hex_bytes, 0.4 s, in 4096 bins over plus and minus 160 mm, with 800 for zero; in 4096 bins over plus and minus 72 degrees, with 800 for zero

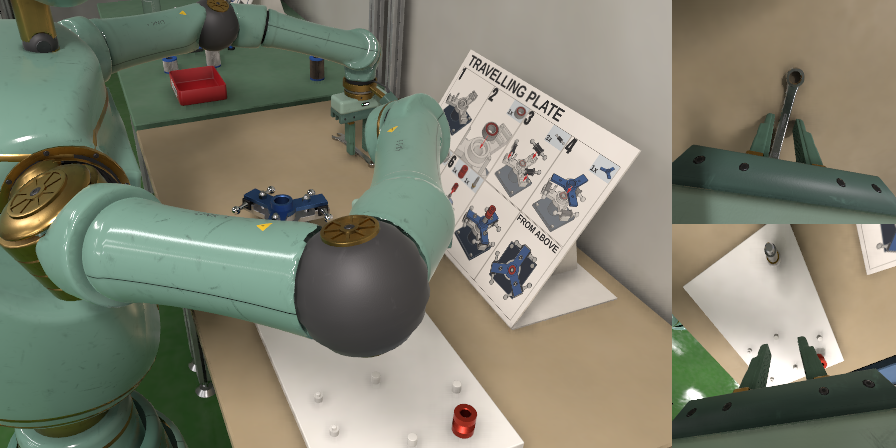R 75 511 619, -1 100 0, 99 0 10, 38. L 48 634 1242, 0 100 0, -88 0 -47, 27. Base. Camera 640, 0 56 83, 100 0 0

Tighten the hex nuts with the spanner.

800800800800800800A6B80480182D800800800C12800800800
